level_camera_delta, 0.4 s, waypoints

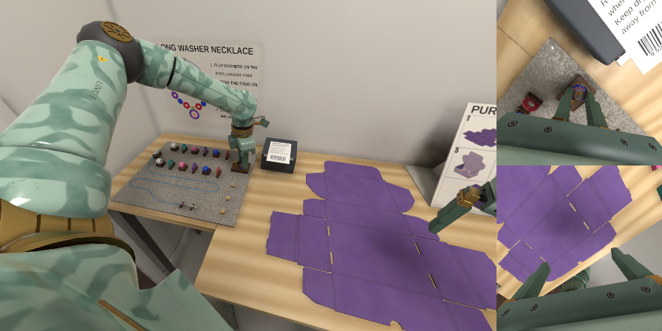R 366 278 120, 0 100 0, 79 0 -62, 110. L -18 420 484, 0 100 0, 32 0 -95, 24. Base. Head 38 42. Camera 453, 0 67 74, 100 0 0

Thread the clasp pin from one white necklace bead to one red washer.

R500500500 L488475490500504502496 B500500500
